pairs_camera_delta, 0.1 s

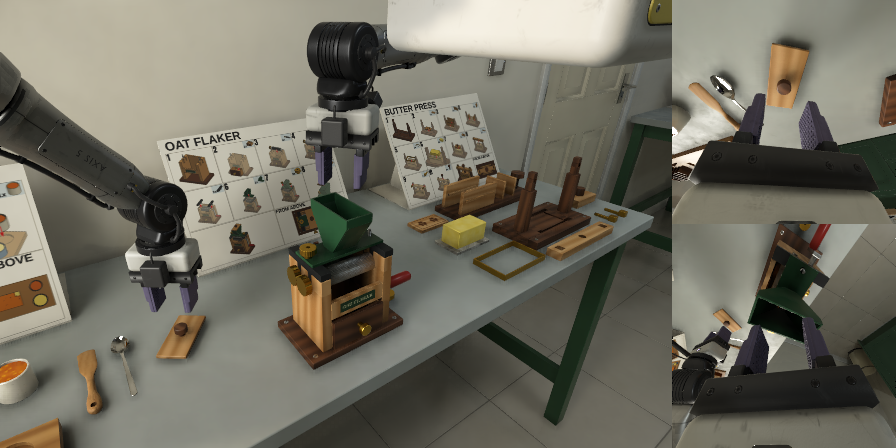R 10 -74 621, 0 89 45, 95 14 -28, 44. L -266 124 673, 0 89 45, 100 1 -3, 44. Base. Camera 1349, -1 -89 -45

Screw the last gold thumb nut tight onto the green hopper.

R: position x=+16 y=-6 z=+12 rotation rx=+0.0 ry=-7.4 rz=-4.0 grip=-1 | L: position x=+0 y=+0 z=+0 | base forward=+0 left=+0 turn_left=+0.0
